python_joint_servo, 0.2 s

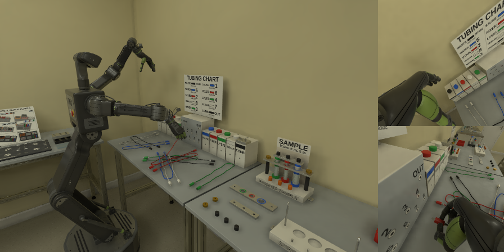R joints 82 41 -98 94 49 -89 160, 575 -265 934, 44 17 -88, 0 -98 -19, 2, tips 18 34 106, 19 57 108, 6 45 63, -10 43 56, -22 42 51. L joints 119 16 -57 66 68 -114 43, 517 105 1407, 0 0 -100, -100 0 0, 96, tips 15 12 123, 21 -106 124, 4 -106 125, -13 -107 122, -28 -104 102. Torso joints 471. Base. Camera -270 -1408 1445, 59 75 -28, 78 -62 -1
right.servo_j([1.426, 0.713, -1.716, 1.637, 0.850, -1.546, 2.792])
right.gripper.move(0.002)
right.move_thumb(0.018, 0.034, 0.106)
right.move_index(0.019, 0.057, 0.108)
right.move_middle(0.006, 0.045, 0.063)
right.move_ring(-0.010, 0.043, 0.056)
right.move_little(-0.022, 0.042, 0.051)
left.servo_j([2.069, 0.278, -0.991, 1.144, 1.191, -1.987, 0.743])
left.gripper.move(0.096)
left.move_thumb(0.015, 0.012, 0.123)
left.move_index(0.021, -0.106, 0.124)
left.move_middle(0.004, -0.106, 0.125)
left.move_ring(-0.013, -0.107, 0.122)
left.move_little(-0.028, -0.104, 0.102)
torso.move(0.471)
base.move(0.000, 0.000, 0.000)

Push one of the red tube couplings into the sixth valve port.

right.servo_j([1.391, 0.732, -1.681, 1.633, 0.927, -1.415, 2.817])
right.gripper.move(0.000)
right.move_thumb(0.020, 0.051, 0.097)
right.move_index(0.022, 0.041, 0.098)
right.move_ring(-0.010, 0.044, 0.056)
left.servo_j([2.072, 0.276, -0.991, 1.137, 1.190, -1.986, 0.739])
torso.move(0.470)
